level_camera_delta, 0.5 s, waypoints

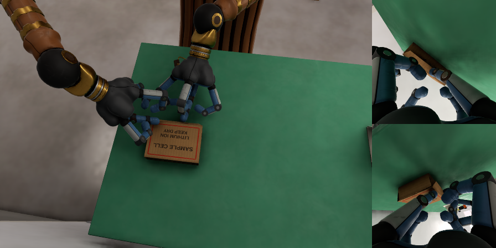R -113 642 276, 60 80 -8, 79 -57 22, 15, tips 0 0 179, 34 0 133, 0 35 132, -34 0 132. L -29 671 297, -26 60 -76, 19 80 57, 10, tips 0 -4 176, 35 0 132, 0 -34 132, -34 0 132. Base. Camera 708, -3 93 38, 100 3 0

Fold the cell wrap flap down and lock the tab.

R500500500501499500501t500500500i500500500m500500500r500500501 L500498499500500500508t500508505i500501501m500500500r500500500 B500500500
